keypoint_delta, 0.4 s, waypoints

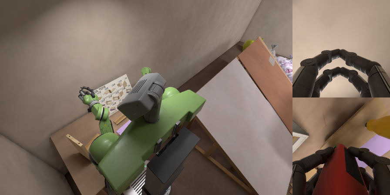R 34 1018 1025, 3 100 -1, 100 -3 5, 21, tips 19 -19 146, 18 19 146, -18 16 145, -18 -17 146. L -401 664 664, -65 -1 76, -67 -46 -58, 0, tips 19 2 145, 18 -6 147, -18 -5 145, -18 3 145. Base. Camera 1158, 3 74 68, 100 -3 0

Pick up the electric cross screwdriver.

R502493499511499501482500500t499527487i500461478m500465480r500536479 L500500500500500500500500500t500466473i500548455m500545459r500456458 B500500500
